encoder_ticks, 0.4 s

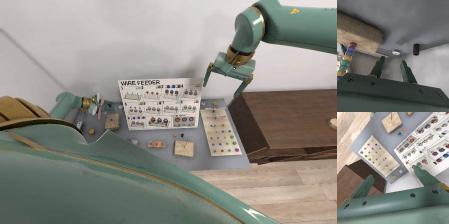R joints 109 10 -105 82 -103 96 -140, 475 -9 324, 0 0 -100, 0 100 0, 110. L joints -16 42 29 67 125 -84 -70, 317 549 54, 59 -49 -64, 63 77 0, 44. Torso joints 418. Base. Head 27 57. Camera 103 32 641, 48 24 -84, 45 -89 0
3286,2157,856,2983,880,3145,455,110,1866,2530,2382,2805,3470,1090,1250,44,418,0,0,2048,2351,2700

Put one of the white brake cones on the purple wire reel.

3286,2157,856,2983,881,3145,455,110,1936,2523,2330,2776,3432,1114,1252,44,418,0,0,2048,2351,2700
